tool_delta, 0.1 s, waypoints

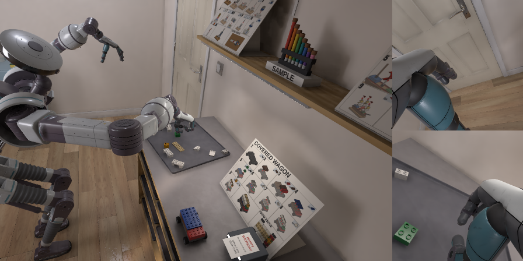R 20 785 1211, 5 100 1, 94 -5 35, 10, tips 24 37 133, 26 80 136, 8 54 93. L -549 537 1705, 0 100 0, -78 0 -62, 119, tips 21 14 152, 30 -130 154, 6 -130 154. Camera 866, 6 53 84, 99 -11 0

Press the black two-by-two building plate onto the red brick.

R550513502499502484499t500500500i499499500m500500500 L500500500500500501500
